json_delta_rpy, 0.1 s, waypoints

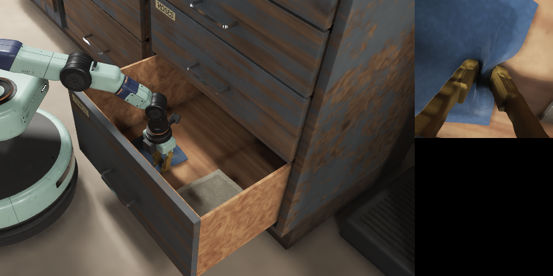R 464 57 168, 4 5 -100, 78 -63 0, 14. Camera 632 -808 1132, -4 72 -70, 99 11 6

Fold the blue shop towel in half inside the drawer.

{"arm": {"position": {"x": 0.6, "y": -0.9, "z": -3.1}, "rotation": {"roll": 0.1, "pitch": -0.5, "yaw": 0.2}, "grip": 0.07}}
